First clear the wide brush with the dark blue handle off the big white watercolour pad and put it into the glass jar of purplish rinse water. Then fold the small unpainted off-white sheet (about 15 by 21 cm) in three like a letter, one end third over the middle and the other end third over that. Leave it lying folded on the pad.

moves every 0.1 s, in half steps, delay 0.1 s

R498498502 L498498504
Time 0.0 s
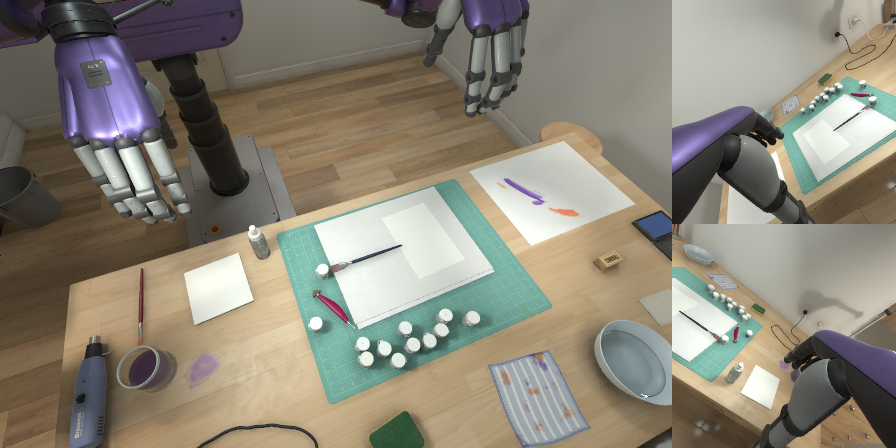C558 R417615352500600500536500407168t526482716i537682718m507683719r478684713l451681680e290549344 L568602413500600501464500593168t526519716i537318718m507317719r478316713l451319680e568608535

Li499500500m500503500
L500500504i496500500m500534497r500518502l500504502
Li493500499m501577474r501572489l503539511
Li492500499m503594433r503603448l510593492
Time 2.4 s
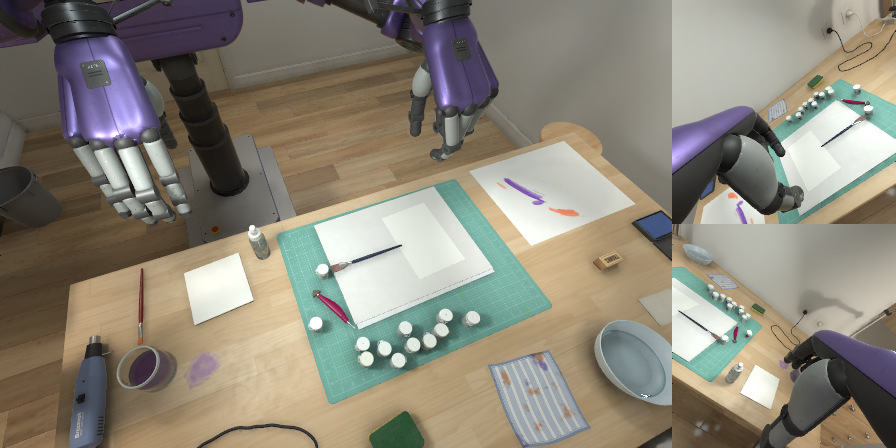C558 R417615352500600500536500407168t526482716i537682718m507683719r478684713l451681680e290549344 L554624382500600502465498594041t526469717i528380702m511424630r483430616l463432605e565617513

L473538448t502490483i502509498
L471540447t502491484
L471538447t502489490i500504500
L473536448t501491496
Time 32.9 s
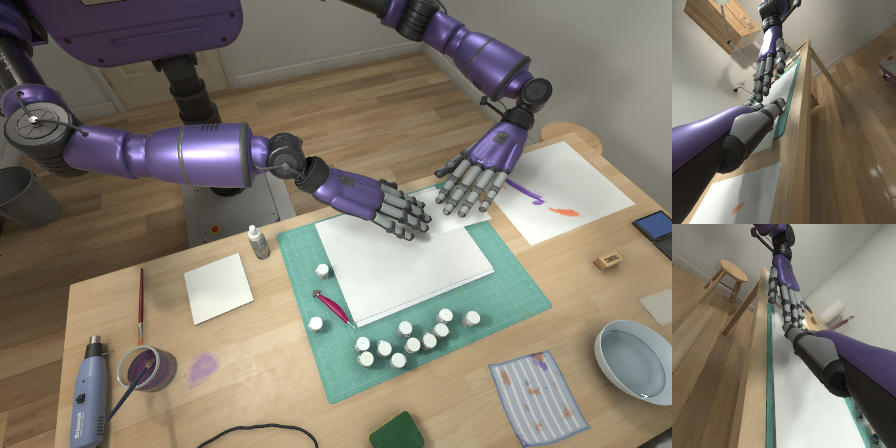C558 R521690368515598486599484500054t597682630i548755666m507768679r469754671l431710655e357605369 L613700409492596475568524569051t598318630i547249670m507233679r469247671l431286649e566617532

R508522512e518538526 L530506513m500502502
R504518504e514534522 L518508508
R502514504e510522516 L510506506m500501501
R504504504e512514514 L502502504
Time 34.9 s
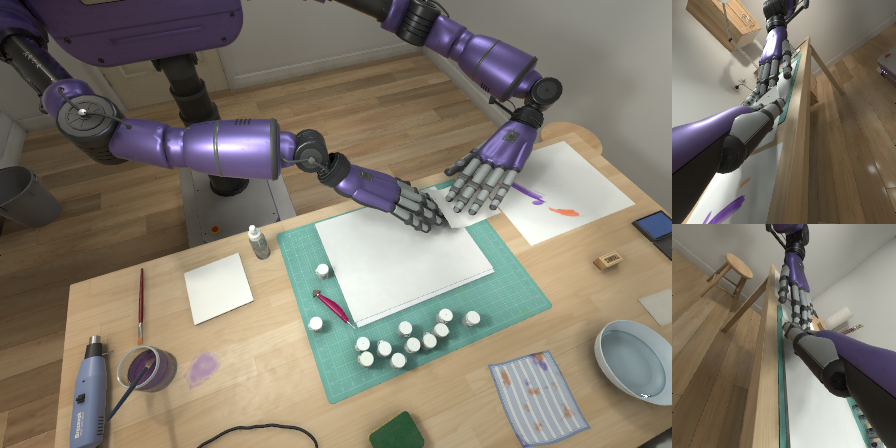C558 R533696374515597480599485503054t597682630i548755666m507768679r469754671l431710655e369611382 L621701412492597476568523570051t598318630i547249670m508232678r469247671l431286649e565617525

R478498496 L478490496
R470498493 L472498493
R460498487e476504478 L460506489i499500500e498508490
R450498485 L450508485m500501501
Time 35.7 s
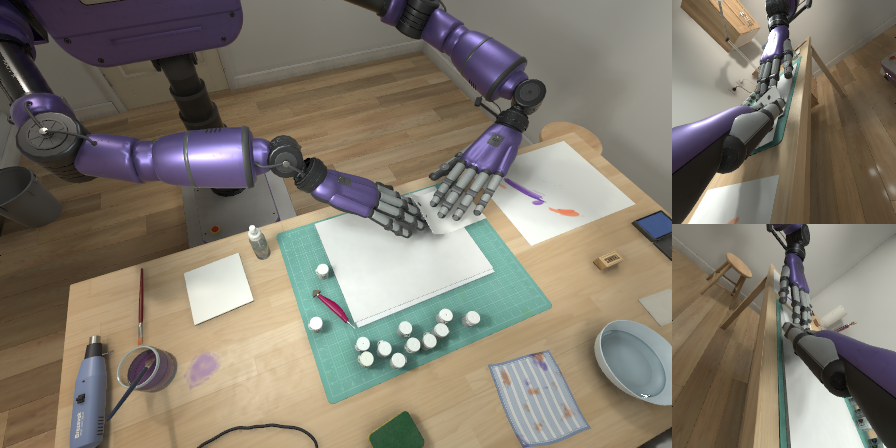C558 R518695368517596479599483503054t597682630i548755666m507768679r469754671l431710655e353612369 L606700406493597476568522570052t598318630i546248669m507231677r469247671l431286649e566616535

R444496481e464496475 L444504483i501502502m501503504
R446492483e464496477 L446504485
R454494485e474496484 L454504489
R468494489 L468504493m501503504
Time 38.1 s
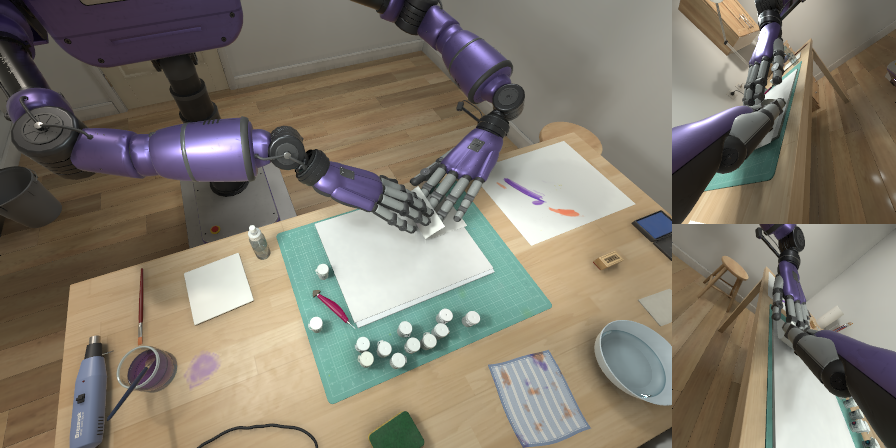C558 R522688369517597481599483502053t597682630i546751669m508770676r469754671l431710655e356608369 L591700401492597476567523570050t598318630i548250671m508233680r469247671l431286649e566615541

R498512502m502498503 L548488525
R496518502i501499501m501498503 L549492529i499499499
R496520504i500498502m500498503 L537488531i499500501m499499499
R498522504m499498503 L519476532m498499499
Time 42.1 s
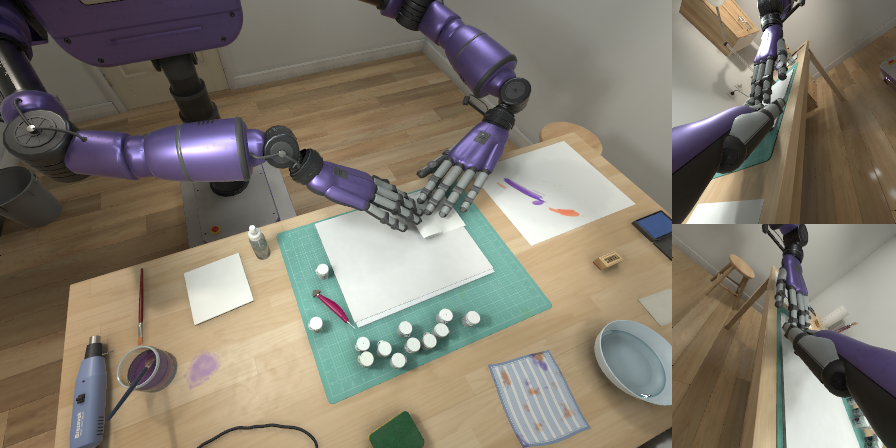C558 R517691370514597480599486503051t597682630i547750671m508768679r469754671l431710655e354608367 L598700409492597475568524570051t598318630i547249670m508232678r469247671l431286649e566613544

R513518458e518520520 Li500501501
R506530476
R502536490
R498534500
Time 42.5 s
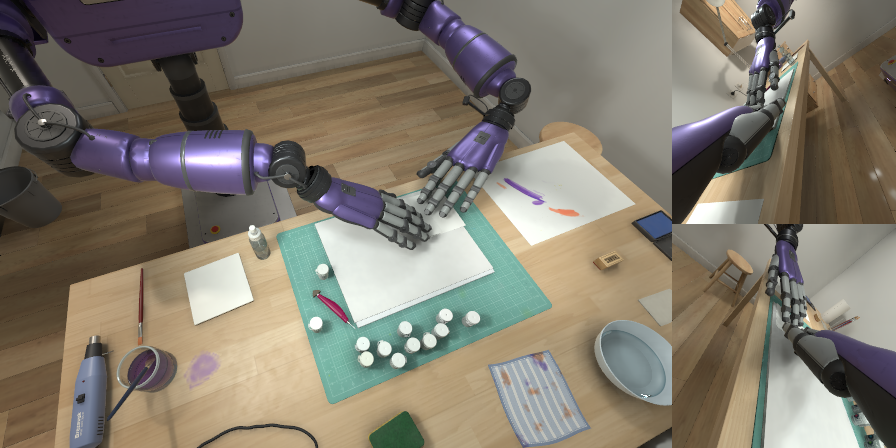C558 R521694360513597482599487503052t597682630i547751669m508769678r469754671l431710655e358608371 L598700409492597475568524570051t598318630i547249669m508232678r469247671l431286649e566613544

R496526500m499499501 Lm501502503
R496520500i500498503
Rm499498502
Ri500497505m499497502
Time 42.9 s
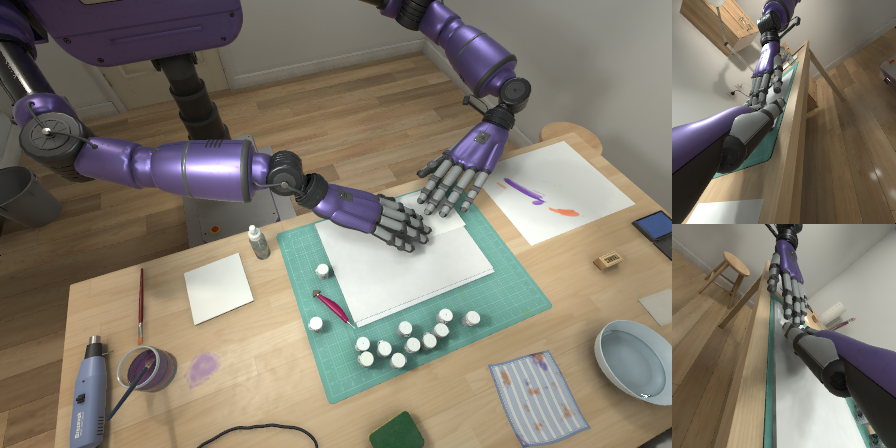C558 R521698360518596481598482503054t597682630i547753666m508770677r469754671l431710655e355613370 L598700409492597475568524570051t598318630i547249670m508232679r469247671l431286649e566613544

Ri501496505m500497502
Ri501495506m500497502 Li500500501
R496506500m500498502 L498500504
R494500500i501495506 L498492504m500502502
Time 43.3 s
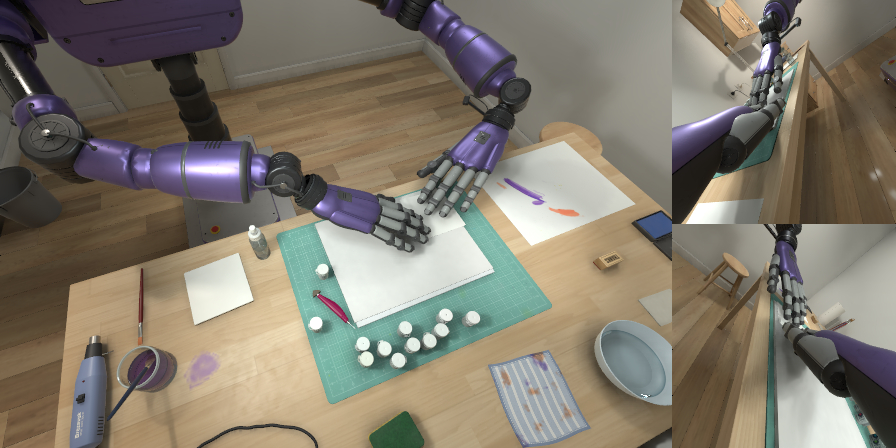C558 R521699360519596481598481503053t597682630i546753667m507768677r469754671l431710655e355613370 L598700409492596475568524570051t598318630i547249670m508232679r469247671l431286649e566613544

R494488500i501494506m501499502 L498478502i500501500
R496472500i501494506 L500462502e504494476
R496454502500502506500 L500446506502500498500i500499499m500499499
R498440506504502504500m500501500e516470502 L504434512504500500500i500499499m500498498
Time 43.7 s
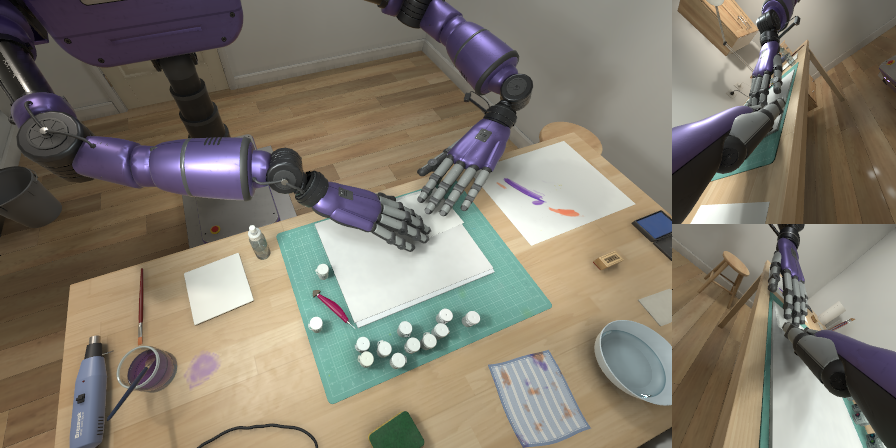C558 R521696360517597480599484503050t597682630i547748672m508767679r469754671l431710655e355611370 L598696409493597477568522570050t598318630i547250671m508234681r469247671l431286649e567610545

R500428508512504502500i500502498m500502499e514470502 L508424522508500504500m500498498
R500420514520506500500i499504496e510476502 L513420532512500506500
R500422516526506498500e508484502 L517422538516500508500
R500426518526506498500e508486502 L515426536516500508500
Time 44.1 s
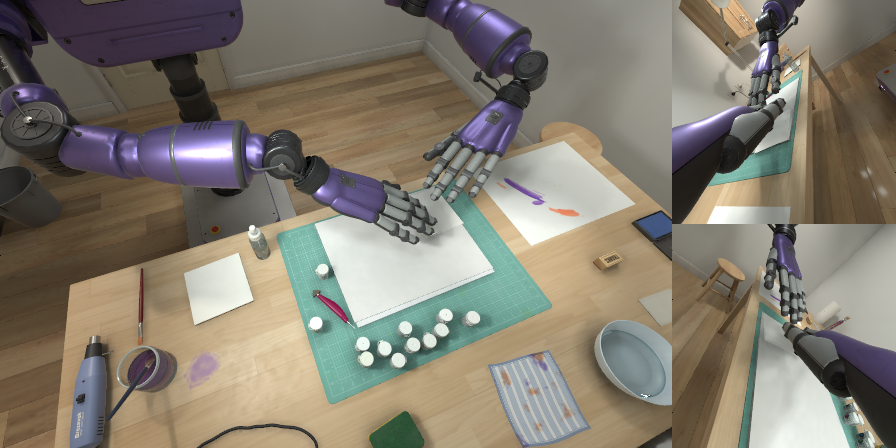C558 R521681361515598488599484499051t597682630i547749671m508769679r469754671l431710655e355603368 L599681413492598482568519571051t598318630i547249670m508231679r469247671l431286649e568603546

R500444514522506498500e510480500 L511442530514500506500
R500460512516504498500e510482502 L508462522512500504500
R500476508508504500500e512494508 L504478514508500504500
R500490504504502500500e512506510
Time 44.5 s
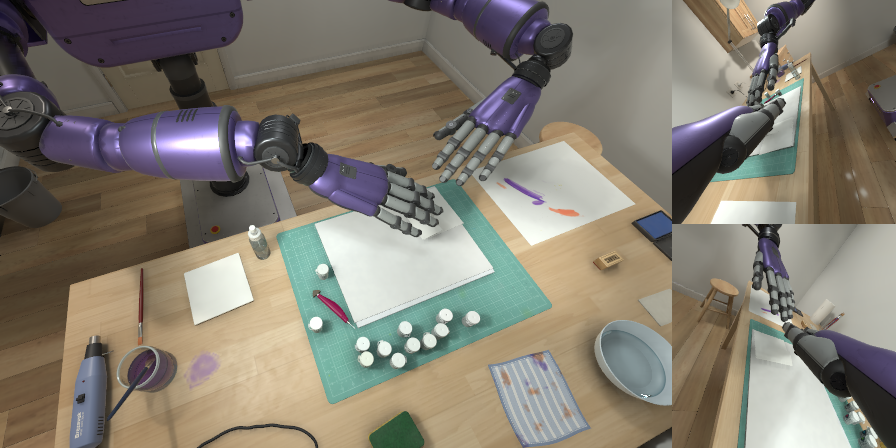C558 R521669365517599503598484493052t597682630i546751670m508769679r469754671l431710655e355597365 L602668420487599491567515573051t598318630i547249670m508231679r469247671l431286649e569599544

L498502504
hold
hold
hold
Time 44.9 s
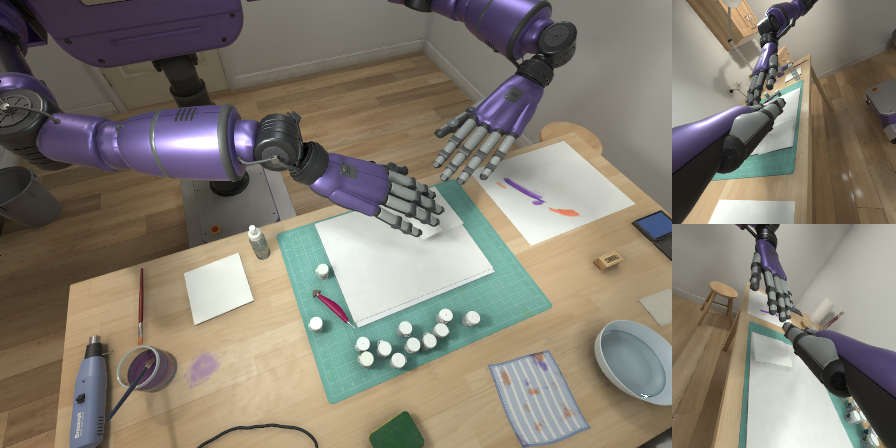C558 R522668365516599505598484492052t597682630i546751670m508769679r469754671l431710655e355596365 L602667420486599493567515573051t598318630i547249670m508231679r469247671l431286649e569600543

R502508506 L494510500
R508524506 L488524498
R516546510 L476546496
R522562512 L468562491
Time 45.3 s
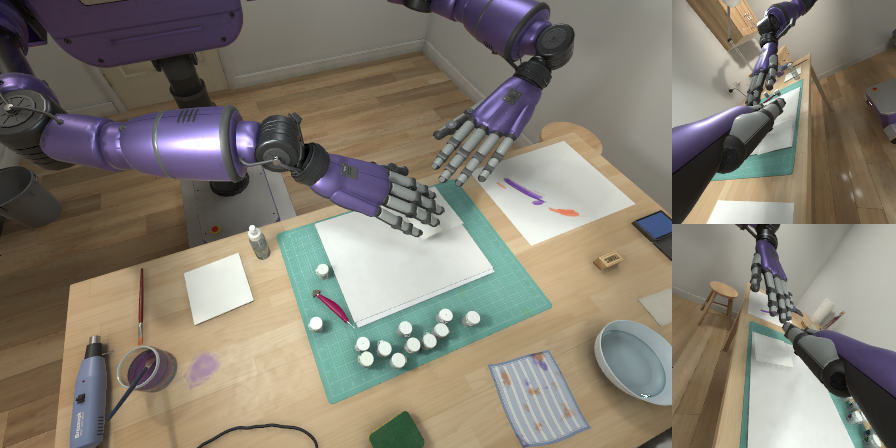C558 R523670366516599505598484492052t597682630i546751670m508769679r469754671l431710655e356598367 L601669420486599493567514573051t598318630i547249670m508231679r469247671l431286649e569600543

R528572514 L462572489
R528572514 L464572489
R520564512e533540545 L472564493
R510552508 L482554496
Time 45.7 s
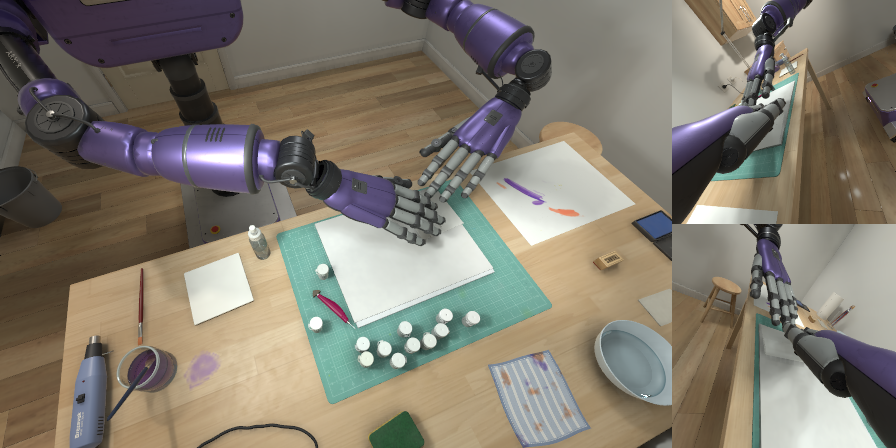C558 R529686369515599507599486492052t597682630i546751670m508769679r469754671l431710655e364606375 L594685417486599494567514573051t598318630i547249670m508231679r469247671l431286649e568605544

R502538502 L492542500
R498530502 L496534504e497526468
R496520504 L498520504
R496510504 L500510502
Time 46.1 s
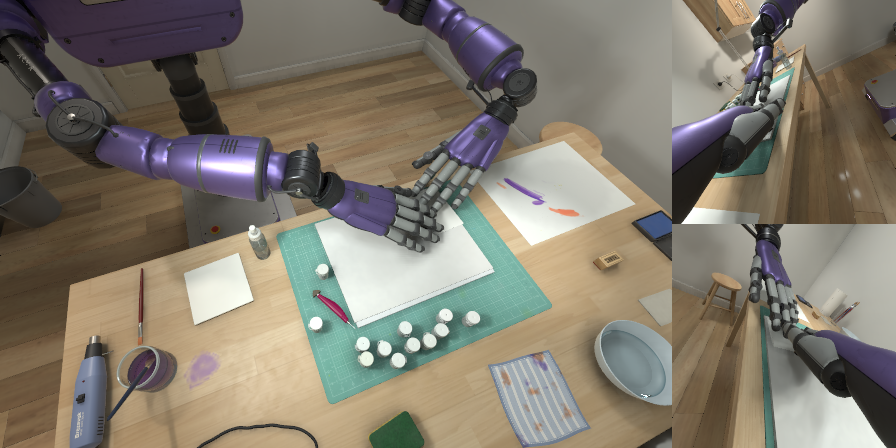C558 R530696369516599505598485492052t597682630i546751670m508769678r469754671l431710655e366611379 L591695416486599494567514573051t598318630i547249670m508231678r469247671l431286649e567608543

R490504498m500498502 L506506504
R484502492m500497502 L514504504m499502502
R476500490m500496503 L520502502m499503502
R472498492m500496504 L522500500m498504503
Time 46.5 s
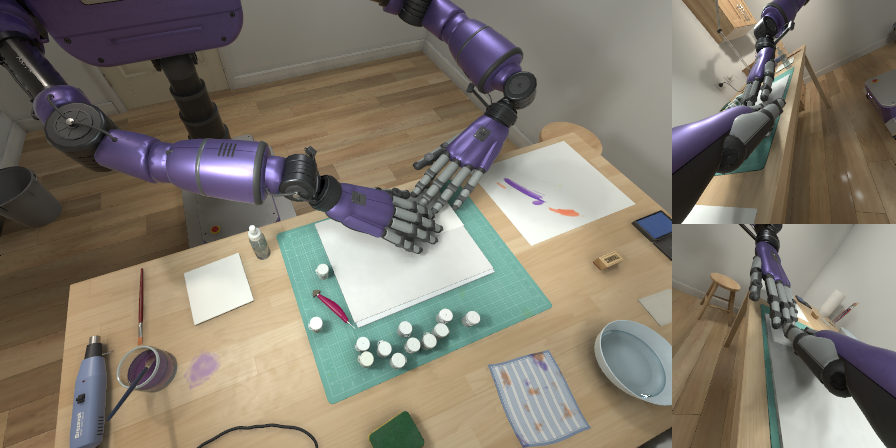C558 R529698368518598504598483492053t597682630i546751670m508771676r469754671l431710655e364612377 L593697416485599492567516572052t598318630i547249670m509229676r469247671l431286649e567609542

R470498495 L524500500
R466500499m500497504 L526500498
R464498509 L526500494m498502503
R462500515e486502490 L526500490
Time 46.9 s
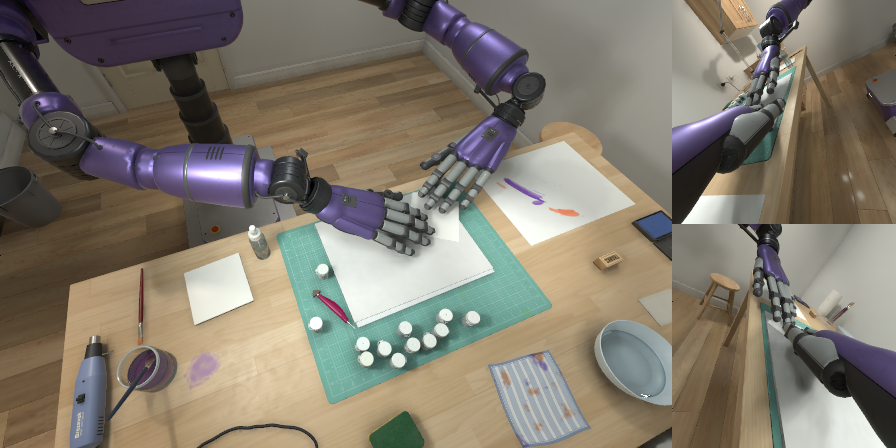C558 R524697367519598504598482491052t597682630i546751670m507769678r469754671l431710655e357613372 L598696416485598492567517572051t598318630i547249670m508232678r469247671l431286649e567611537

R464500525 L526500486m499502503
R467498535m501498503 L522502484
R475500546 L518500482
R485502552m501499501 L514500482
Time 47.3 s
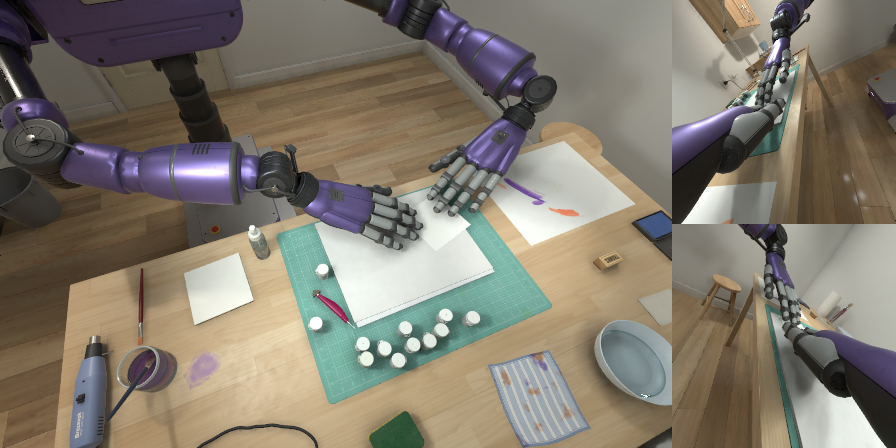C558 R516697372520598504598481491051t597682630i546751670m507767680r469754671l431710655e349613366 L604697413484598492567517572051t598318630i547249670m507231678r469247671l431286649e566614528

R495502558e522502514 L508500484
R503502562 L504500484m500502502
R515502560m501499501 L500500486
R523502556 L496502488
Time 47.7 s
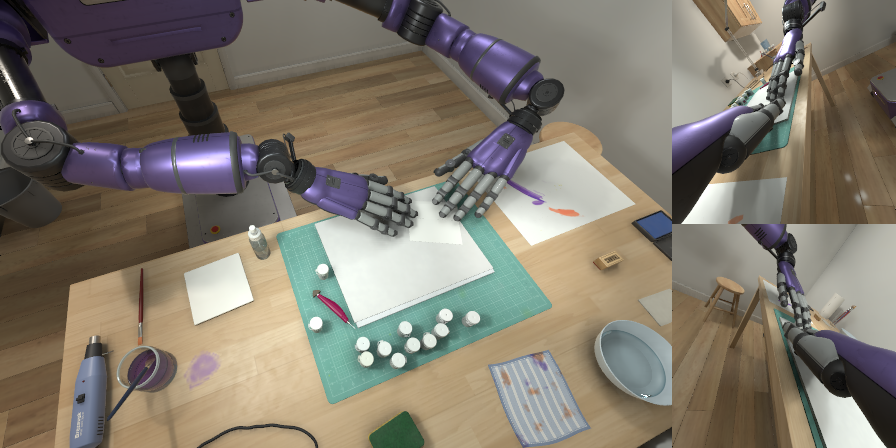C558 R515697384519598504598481490051t597682630i546751670m507768679r469754671l431710655e348614366 L607696409484598492567517572051t598318630i547249670m507232679r469247671l431286649e566615521

R529502551m501499501 L494502494m501501502
R533502545m501499501 L494502498m502501502
R535500537 L494502500
R533500529m500498503e549494539 L492502502
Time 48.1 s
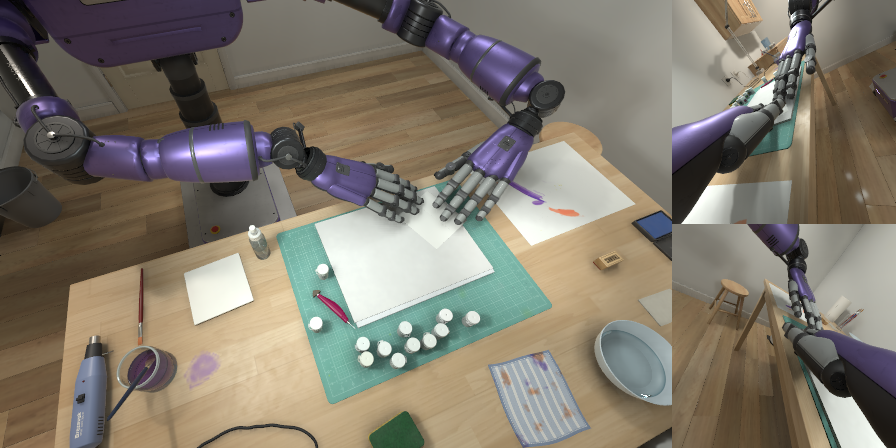C558 R521697395518598505598482491052t597682630i546751670m508769677r469754671l431710655e356615372 L607696406485599492566516573051t598318630i547249670m506231678r469247671l431286649e566615520

R530502523 L492502504m502503503
R526500518 L494502506
R514494510m499496505
R502484502 L498504504
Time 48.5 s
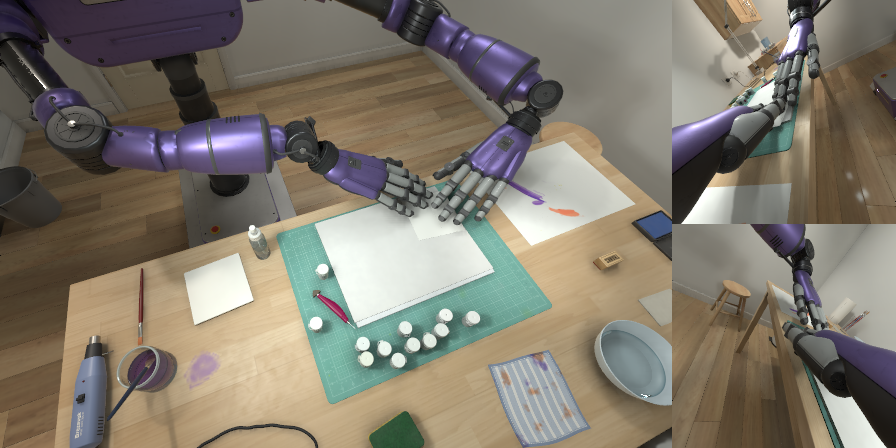C558 R529697399517598505598483492053t597682630i546751670m508770677r469754671l431710655e364614378 L606696406485599492566516573051t598318630i547249670m507231678r469246670l431286649e566615522

R496470494498500502500 L500506504500502496500
R492460482496500502500 L506508502496500494500
R487466460492500504500m500501498 L514514504488500492500m501503504
R479486438488500504500m500502497e494478486 L522518504482500490500r500501501
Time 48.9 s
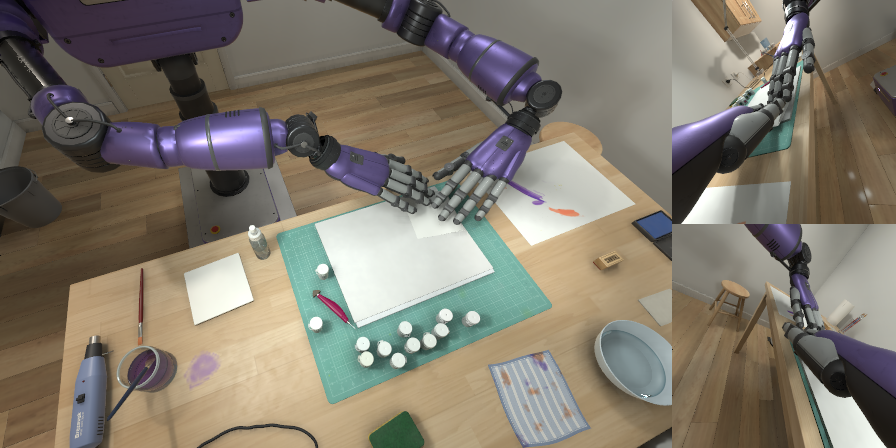C558 R529692398517598503598483492051t597682630i546751670m508766681r469754671l431710655e364611377 L607697406487599489567517573051t598318630i547249670m509231677r469246670l431286649e566616523

R477498428486498504500 L528520507484500490500
R477498428484498502500 L536514513488500492500
R477498430484500504500e488522498 L540508517
R481504436486500504500e492530504 L540506519m499503504r500499499
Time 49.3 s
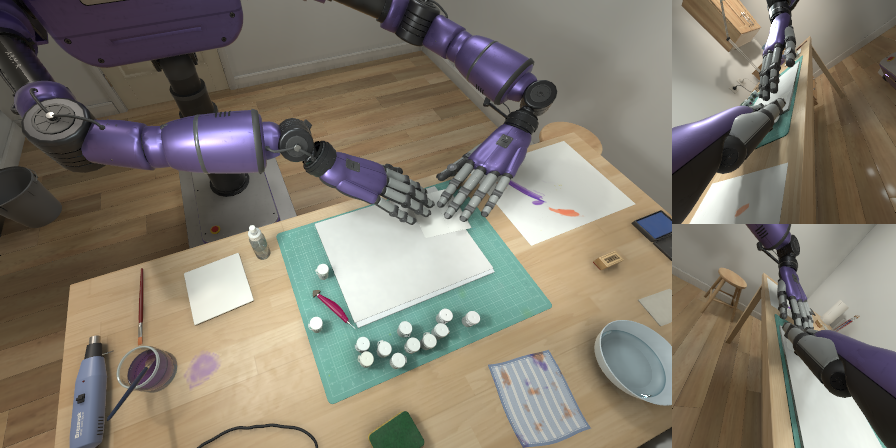C558 R524690382516598492599484495052t597682630i546751670m508768678r469754671l431710655e360606372 L613700406492597476568523569051t598318630i547249669m509231678r469247671l431286649e565618527

R493520460490500504500 L534506515m499503503
R502530484 L524508512
R506524502 L514508510
R504514504 L504506506m500502501
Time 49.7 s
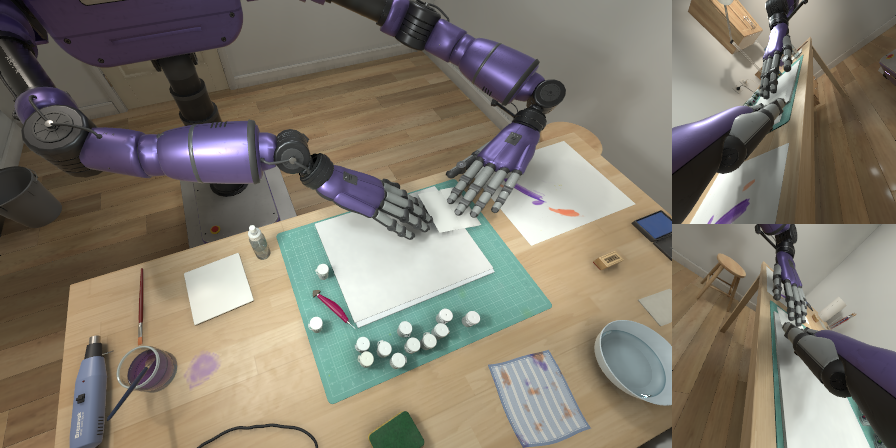C558 R523694371513598486599486496052t597682630i546751670m508768678r469754671l431710655e359610372 L621701409491596475568524569051t598318630i547249669m508233680r469246670l431286649e565618520

R506504506 L498502504m500502502
R510500510498500498500
R520498514 L498502504m500501502
R528500514
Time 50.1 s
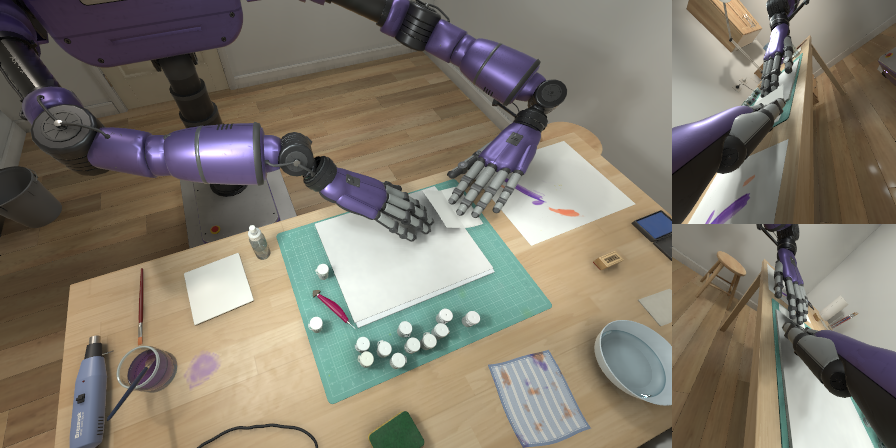C558 R525696372514598485599486496052t597682630i546751670m508768678r469754671l431710655e361611374 L622701409492597476568523569051t598318630i547249669m508232679r469246670l431286649e565618519

R532498515
R530496517
R522496512
R512498508
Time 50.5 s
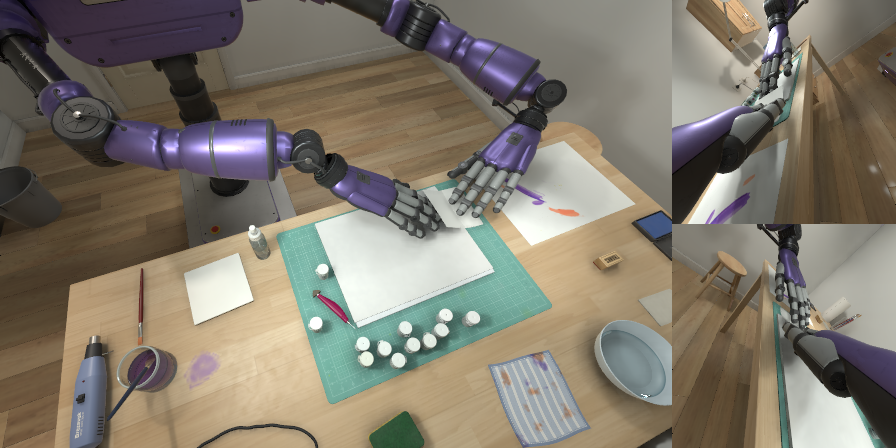C558 R531696374512598485599487496052t597682630i546751670m508768678r469754671l431710655e368610381 L623701409492597476568523569051t598318630i547249669m508231678r469246670l431286649e565618519

R504498506
hold
hold
R498498502
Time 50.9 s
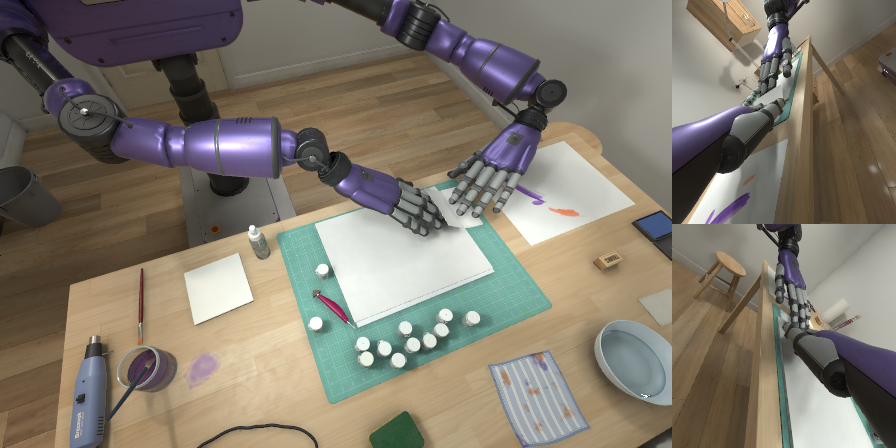C558 R533696375514598485599486496052t597682630i546751670m508768678r469754671l431710655e370611383 L623702409492597476568523569051t598318630i547249669m508232678r469246670l431286649e565618519

hold
R496498502 L496498502i500501501
R494498502 L494494500
R490498500 L488490498
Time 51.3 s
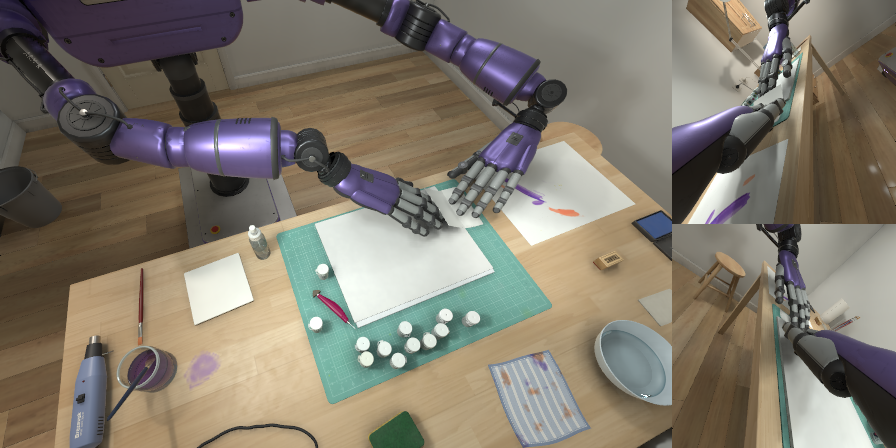C558 R533696375514598485599485496052t597682630i546751670m508768678r469754671l431710655e369611382 L623701409492597476568523570051t598318630i547249669m508232679r469246670l431286649e565618519

R484498498 L482488498
R474496496e488502490 L474496496m500501501e498500490
R466496491e480502482 L468504491500500498500m500501500e498506492
R456498483e470506473 L458508487e496512496
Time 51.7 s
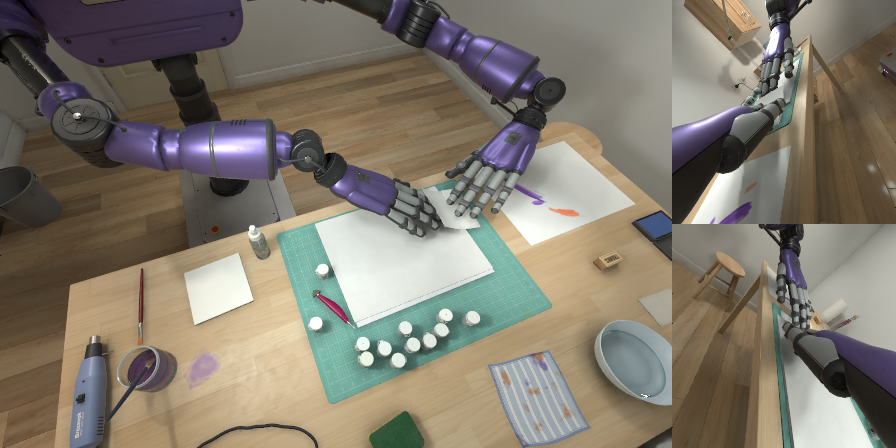C558 R530696374514598484599485495052t597682630i546751670m508768678r469754671l431710655e366611379 L619700408492597477568522570051t598318630i547249670m506232679r469246670l431286649e565617523

R446502483 L446508485i500499500m501502501
R442496481 L442504483m502502503
R442494481 L442502483i500501501
R446494481 L446504483
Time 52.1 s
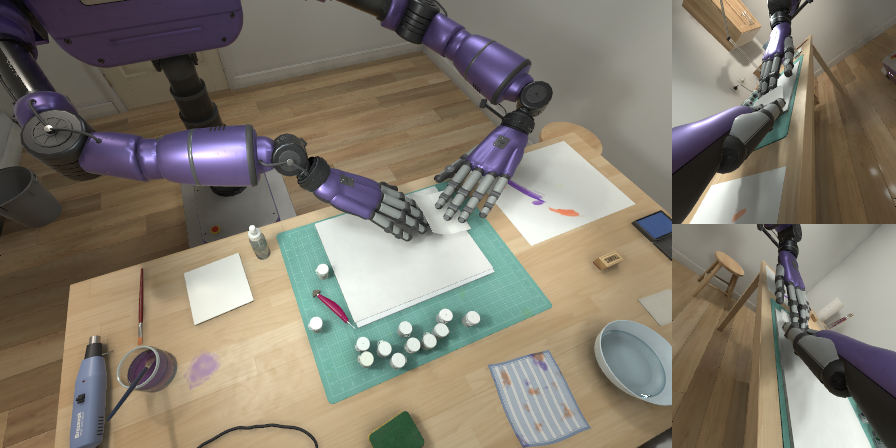C558 R520695370516597483598483495052t597682630i546751670m508768678r469754671l431710655e355612370 L609700404492597476567522570052t598318630i547247668m506231676r469246670l431286649e565617530

R450494483 L452504487m502504504
R462494489e484490486 L462504491i501502502m502504505
R476494494e498490496 L476504496
R492492500 L490504500m502504505
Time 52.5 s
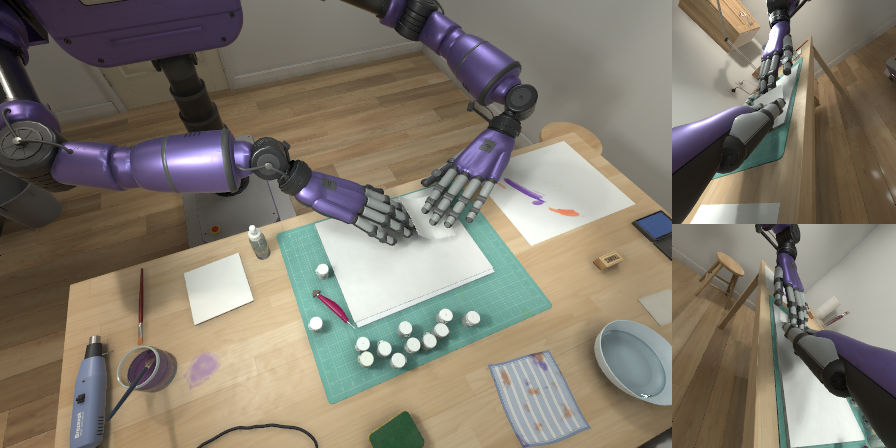C558 R510694366516597484598483496052t597682630i546751670m508768678r469754671l431710655e345612363 L599700400493597476567523570052t598318630i547248669m507231677r469246670l431286649e565617535

R504488504
R516480508 L498506504m502503504
R526474512 Li500501501
R534478517
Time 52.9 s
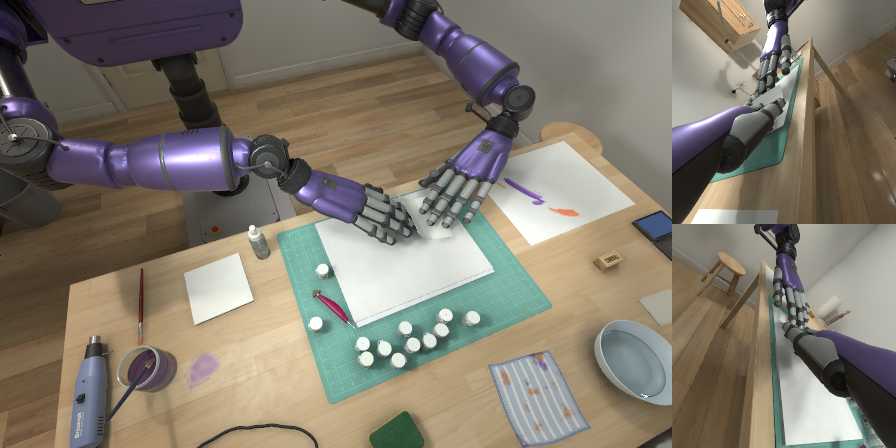C558 R510691366514598485599485496052t597682630i546751670m508768678r469754671l431710655e346610363 L598700399492597475567524570051t598318630i547249669m507232678r469246670l431286649e565617535

R540486519 L498504504m502503503
R540494519
R540498521
R538500519i501500500e543504535
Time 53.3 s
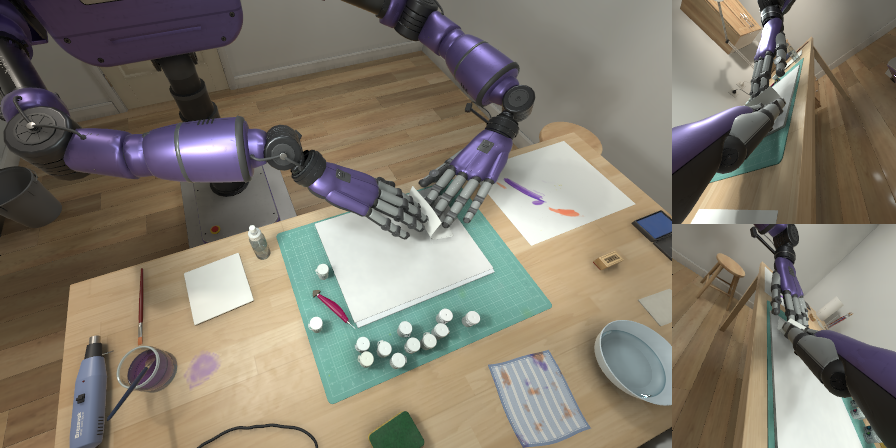C558 R519688369513598485599486495052t597682630i546751669m507768678r469754671l431710655e355607369 L598700399492597475567524570051t598318630i547250670m508232679r469246670l431286649e565617535

R534500519
R530498515m501500500
R526498514 Li501500500
R520502512m502502499 Li501499499
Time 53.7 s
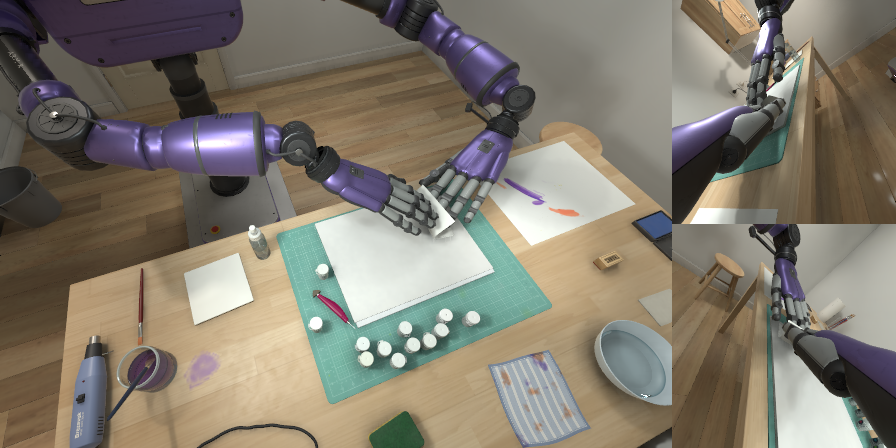C558 R527688372513598485599486495051t597682630i546750670m506767680r469754671l431710655e363606374 L598700400492596475567524570050t598318630i546250670m508232679r469246670l431286649e565618535

R514502512m503502498 Lm502502502
R506502510i503502498 L496500502
L498496504m502502502
Rm503501499 L502492508i502498498m502501501
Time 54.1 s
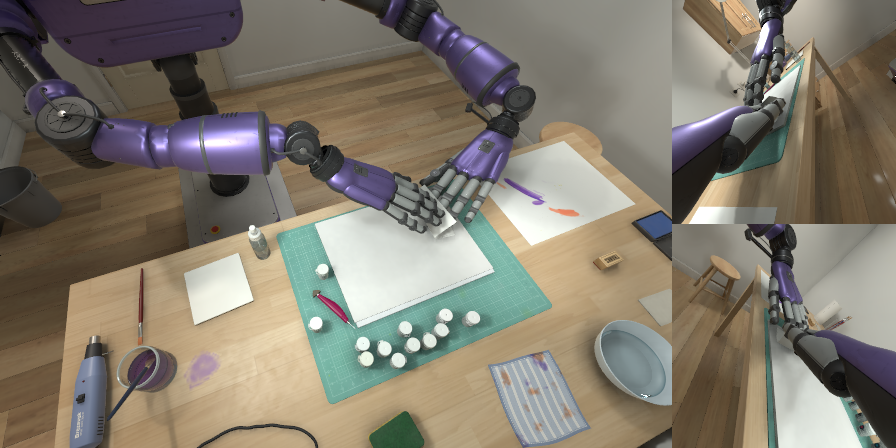C558 R530688373516598485598483494052t597682630i545750670m506769678r469754671l431710655e365607376 L598700400491596475567525570050t598318630i546250670m508233679r469246670l431286649e565618535

R498504506m503500500 L508488512
R498506506i503500499 L522488518
R498510504m502499501 L538488523m500500499
R496516502i501498501m501498502 L548488527
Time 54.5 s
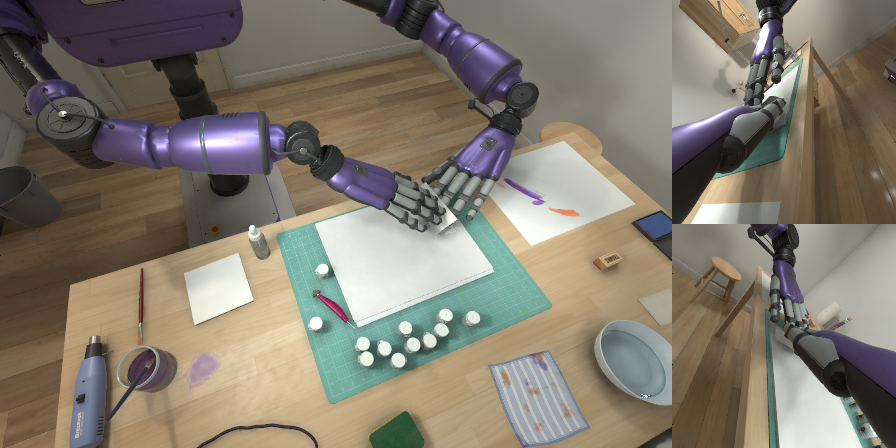C558 R530688374516598485598483495054t597682630i548753667m509770677r469754671l431710655e365608377 L601699402493597477568522570050t598318630i548249670m510233680r469246670l431286649e566616535

R496520502i499499502 L543488531i499500500m499499498e501502458
R496522502i499499502m500498502 L525480530m499498498
R496520502i499498503m499499502 L509470528i499501501
R496520502i499497504m499498503 L498474524m499498499
